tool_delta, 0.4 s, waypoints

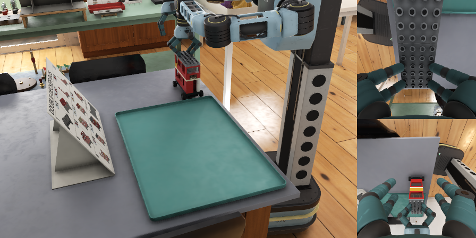R -42 539 1661, 10 94 -33, 96 0 30, 79, tips 19 -48 131, 19 48 131, -19 48 131, -19 -48 131. L 7 591 1498, -2 100 0, -95 -2 -30, 41, tips 19 29 113, 19 -28 112, -19 -28 113, -19 29 113. Base. Camera 1510, -2 52 85, 100 3 0

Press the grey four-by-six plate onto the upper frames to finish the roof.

R501498501500500500501t500500500i500500500m500500500r500500500 L500501501501500500485t500496499i500506498m500506499r500494499 B500500500
